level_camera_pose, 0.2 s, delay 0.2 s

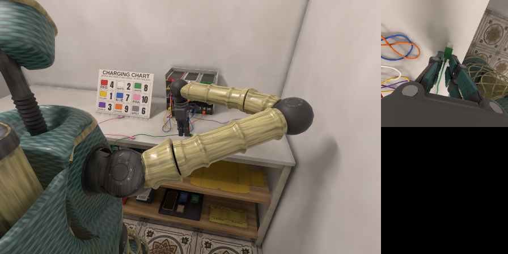R -17 574 856, 10 100 -2, -17 0 -99, 15. Base. Camera 1392, 1 54 84, 100 -3 0
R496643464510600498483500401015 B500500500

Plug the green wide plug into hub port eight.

R518643459511599499486500401005
